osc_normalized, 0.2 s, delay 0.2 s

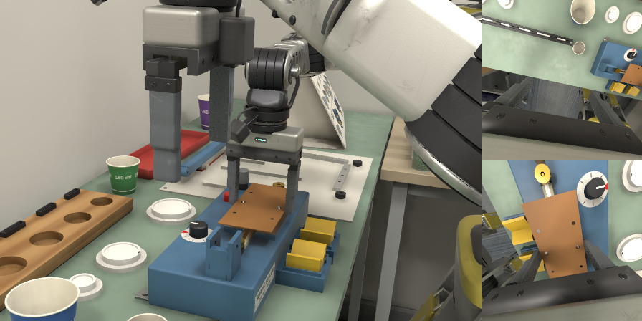R 335 35 916, 0 0 -100, 100 0 0, 82. L 302 394 1112, 0 0 -100, 0 -100 0, 110. Base. Camera 122 837 1261, 28 -90 -32, -95 -31 4

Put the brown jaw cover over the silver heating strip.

[-0.001, -0.006, -0.020, 0.000, 0.000, 0.000, -0.42, 0.000, 0.000, 0.000, 0.000, 0.000, 0.000, -1.00, 0.000, 0.000, 0.000]
